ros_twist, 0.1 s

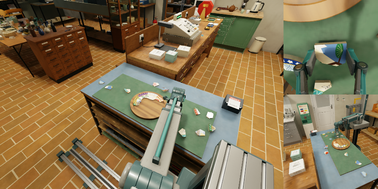R 169 -502 843, 0 0 -100, -25 -97 0, 58. Base. Camera 4 102 1601, 43 -60 -68, -81 -59 0

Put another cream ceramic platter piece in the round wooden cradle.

twist: {linear: {x: 0.068, y: -0.008, z: 0.049}, angular: {x: 0.00, y: 0.00, z: -0.71}}
gripper: {position: 0.051}
cmd_vel: {linear: {x: 0.000, y: 0.000}, angular: {z: 0.00}}
